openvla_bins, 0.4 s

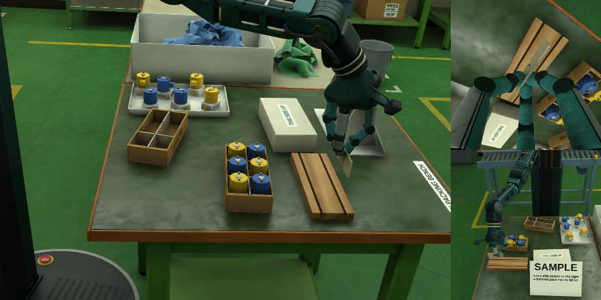R 217 -6 999, -7 87 49, -99 -2 -10, 0, tips 0 -10 152, 6 4 152, -6 4 152. Base. Camera 586, 7 -87 -49

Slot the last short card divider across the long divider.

130 107 116 128 128 128 6 128 128 128 129 127 128 128 128 128 128 128 128
